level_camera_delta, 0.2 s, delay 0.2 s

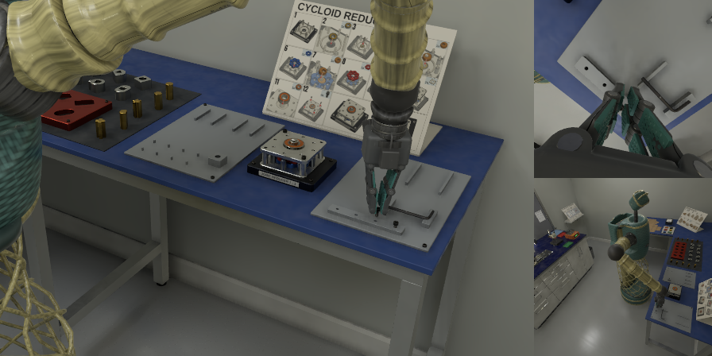R 243 673 1104, 0 100 0, 100 0 0, 9. Base. Camera 722, 2 50 87, 100 -5 0

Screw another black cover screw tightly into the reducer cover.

R499471499500500500491 B500500500
